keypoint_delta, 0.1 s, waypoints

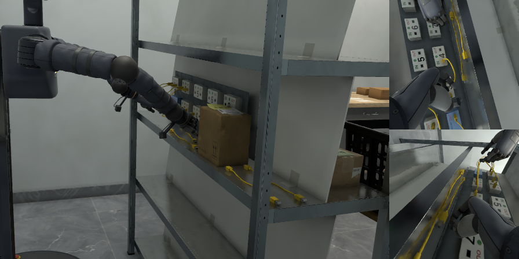R 37 424 1824, 77 57 30, -36 0 93, 0, tips 14 41 122, 17 51 123, 6 44 68, -10 40 60, -21 40 55. L -165 373 2062, 37 57 73, -89 0 46, 13, tips 15 -27 124, 15 -67 125, 6 -44 74, -10 -40 66, -21 -39 60. Base. Camera 453, 1 21 98, 100 -5 0

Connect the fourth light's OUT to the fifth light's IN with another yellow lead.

R493493523506502457514502459t501495502i499507502m500499506r500499504l500500504 L499500500496500501504500497t500502500i500499500m500500499r500500500l500500500 B500500500
